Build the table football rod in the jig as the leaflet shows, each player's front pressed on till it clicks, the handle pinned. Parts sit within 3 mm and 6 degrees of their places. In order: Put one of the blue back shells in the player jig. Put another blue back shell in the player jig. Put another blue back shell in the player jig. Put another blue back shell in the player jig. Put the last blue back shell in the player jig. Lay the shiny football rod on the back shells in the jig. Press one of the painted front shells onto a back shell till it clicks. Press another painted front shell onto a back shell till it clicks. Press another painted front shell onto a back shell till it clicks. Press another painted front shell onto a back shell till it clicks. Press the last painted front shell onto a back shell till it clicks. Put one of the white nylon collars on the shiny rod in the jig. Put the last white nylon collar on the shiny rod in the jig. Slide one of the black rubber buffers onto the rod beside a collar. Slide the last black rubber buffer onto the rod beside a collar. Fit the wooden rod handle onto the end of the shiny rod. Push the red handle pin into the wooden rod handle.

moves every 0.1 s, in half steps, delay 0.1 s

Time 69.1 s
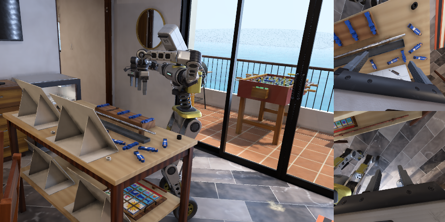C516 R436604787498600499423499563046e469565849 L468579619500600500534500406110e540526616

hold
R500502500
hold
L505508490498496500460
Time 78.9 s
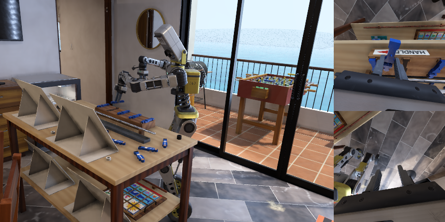C516 R450604809500600500439500580046e495565861 L409627734476596482559500420027e455581678

B500500557
L500500498 B500500561
R500500498 B500500557
B500500546
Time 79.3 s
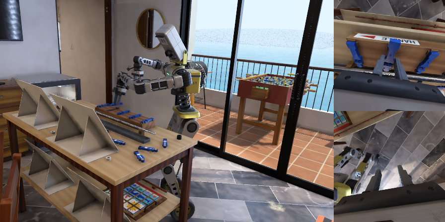C516 R440604795500600500428500570046e478565854 L410627716479596479570500429027e463581669

B500500529
R500500504
R502500504 L500500504
hold
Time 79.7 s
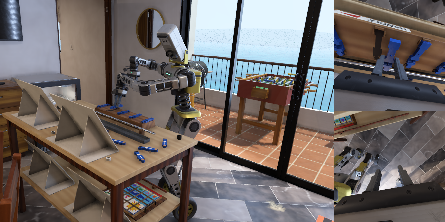C516 R434604786500600500422500563046e467565849 L413627704481596477577500436027e470581662

hold
hold
L500500500
hold
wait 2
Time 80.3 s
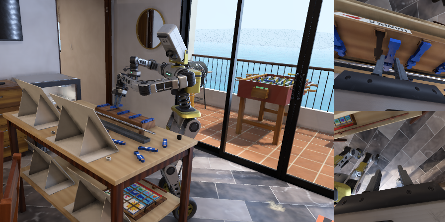C516 R435604787500600500422500563046e468565849 L413627705481596477577500436027e470581663

hold
L485510511
L469520522
L464526526
L471526522
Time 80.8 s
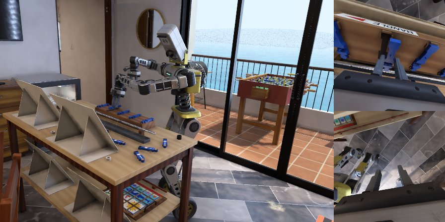C516 R435604787500600500422500563046e468565849 L409630708482596477577499436027e469581667

L483522513
L494518506
L498512500
hold
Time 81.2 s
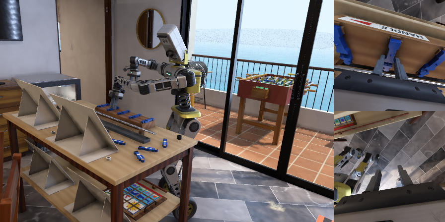C516 R435604787500600500422500563046e468565849 L406634710481596477577500436027e468582673

L500504500
hold
L500504500500500500519
hold
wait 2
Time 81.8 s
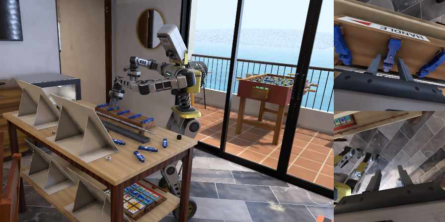C516 R435604787500600500422500563046e468565849 L405635710481596477577500436046e469583674

L500496500
L500480500
L500464500
L500460500
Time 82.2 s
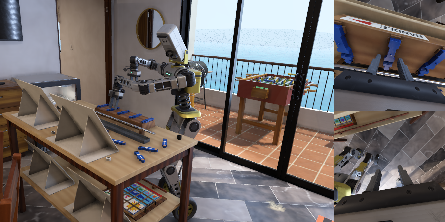C516 R435604787500600500422500563046e468565849 L405632710481595477577500436046e468582673

L500466500
L500480498
hold
L500500500
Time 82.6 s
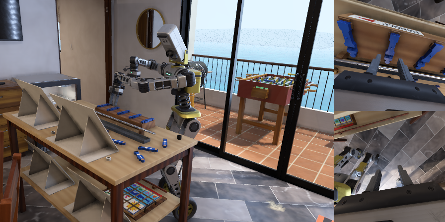C516 R435604787500600500422500563046e468565849 L406626710481595477577500436046e468579673

hold
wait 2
L499500486500518494494
L500498470499538486500
L499498456499552482500
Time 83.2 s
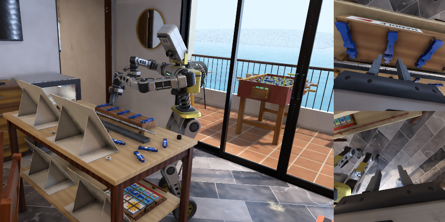C516 R435604787500600500422500563046e468565849 L405626708482596479571497429040e468579672

L499498452499562480500e507488456
L499496448501566480500e507486454
L499496448501566482500e506486458
L499498448503568482500e508492462
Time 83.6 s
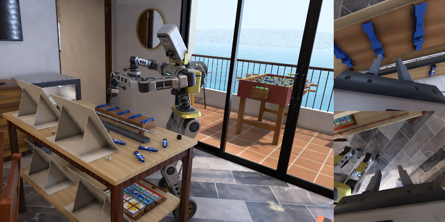C516 R435604787500600500422500563046e468565849 L405625698488598486531490406040e469577663

L499496448503568484500
L501496448505568484500
L501496448505568486500
L499498448505568488500
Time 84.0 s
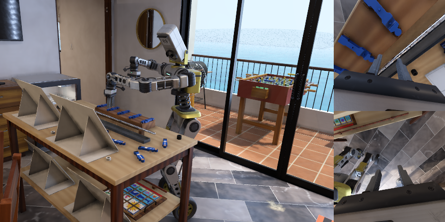C516 R435604787500600500422500563046e468565849 L405625687494600493480492402040e471575655

L499498450507566490500
L500498460506554492500
L500498472504538494500
L499498488502520496500
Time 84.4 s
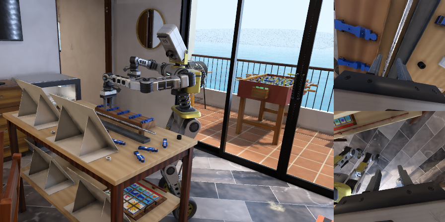C516 R435604787500600500422500563046e468565849 L405624677499600499441499419040e472575651

hold
L500500500
hold
hold
L500518500
